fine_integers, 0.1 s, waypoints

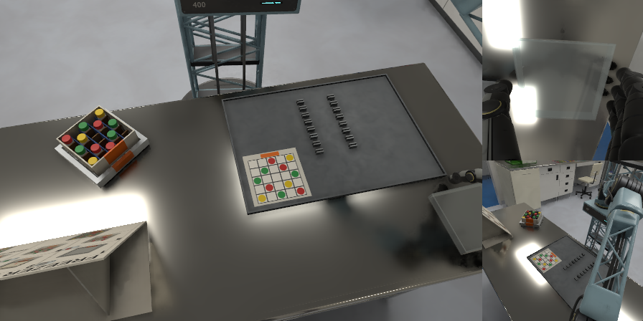R 781 567 908, 0 0 -100, 98 19 0, 152, tips 0 -93 175, 30 90 178, 0 91 178, -30 91 178. Camera 1022 31 1583, -51 2 -86, 4 100 0
78090,56670,90814,-19933,-24217,12,15230,0,-9261,17542,3034,9049,17814,0,9063,17807,-3034,9056,17789

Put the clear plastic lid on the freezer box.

77911,56845,89977,-20012,-24310,14,15230,0,-8961,17542,3034,8849,17814,0,8863,17807,-3034,8856,17789
